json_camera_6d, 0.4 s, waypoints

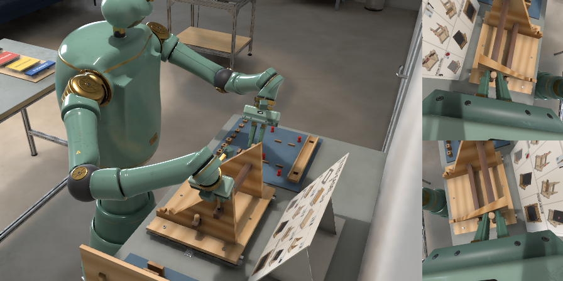R 20 155 1222, 19 46 86, 90 26 -34, 14. L 140 14 1432, -23 97 11, -91 -25 34, 14. Base. Camera 1037, 2 -82 -56
{"right": {"position": [0.020, 0.155, 1.222], "rotation": [0.384, -0.847, 0.368, 0.903, 0.261, -0.342], "gripper": 0.014}, "left": {"position": [0.140, 0.014, 1.432], "rotation": [-0.354, 0.018, -0.935, -0.907, -0.251, 0.339], "gripper": 0.014}, "base": [0.000, 0.000, 0.000]}

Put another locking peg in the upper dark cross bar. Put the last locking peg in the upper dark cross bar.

{"right": {"position": [0.020, 0.155, 1.222], "rotation": [0.384, -0.847, 0.368, 0.903, 0.261, -0.342], "gripper": 0.000}, "left": {"position": [0.140, 0.017, 1.432], "rotation": [-0.355, 0.019, -0.935, -0.907, -0.251, 0.339], "gripper": 0.000}, "base": [0.000, 0.000, 0.000]}
